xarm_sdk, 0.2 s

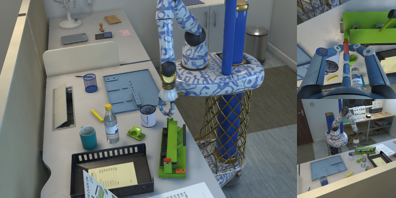R 285 256 126, 3 0 -100, 75 66 2, 13, tips 0 -16 146, 13 6 146, -12 7 146. Base. Camera 626 1606 1106, -15 -83 -54, -97 22 -6
arm.set_servo_cartesian([285.1, 256.4, 125.9, 178.8, 1.0, 131.5])
arm.set_gripper_position(78)
arm.move_thumb(0.0, -15.5, 146.2)
arm.move_index(12.8, 6.1, 146.4)
arm.move_middle(-11.9, 6.9, 146.5)
base.move(0.0, 0.0, 0.0)

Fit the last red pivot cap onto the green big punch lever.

arm.set_servo_cartesian([285.7, 256.8, 124.0, 178.3, 0.5, 130.9])
arm.set_gripper_position(0)
arm.move_thumb(0.0, -6.4, 142.1)
arm.move_index(5.2, -0.9, 142.0)
arm.move_middle(-5.0, 2.6, 143.2)
base.move(-0.1, -0.1, 0.0)
